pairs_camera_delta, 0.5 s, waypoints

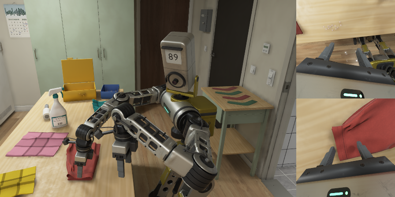R -312 333 1056, -18 89 42, -3 -43 90, 68. L -82 242 799, -1 93 37, 21 -36 91, 70. Base. Camera 746, 1 -93 -37

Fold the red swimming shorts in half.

R: position x=+0 y=+21 z=+9 rotation rx=+0.5 ry=+0.0 rz=+0.1 | L: position x=+0 y=+0 z=+0 | base forward=+0 left=+0 turn_left=+0.0
